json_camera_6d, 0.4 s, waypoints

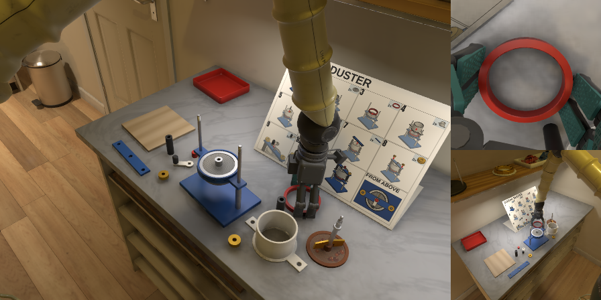R 192 120 883, 0 76 65, -9 65 -76, 90. Base. Camera 680, 0 -76 -65
{"arm": {"position": [0.192, 0.120, 0.883], "rotation": [0.996, 0.058, -0.066, -0.088, 0.648, -0.757], "gripper": 0.090}, "base": [0.000, 0.000, 0.000]}

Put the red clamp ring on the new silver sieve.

{"arm": {"position": [0.185, 0.068, 0.840], "rotation": [0.996, 0.057, -0.066, -0.088, 0.648, -0.756], "gripper": 0.085}, "base": [0.000, 0.000, 0.000]}
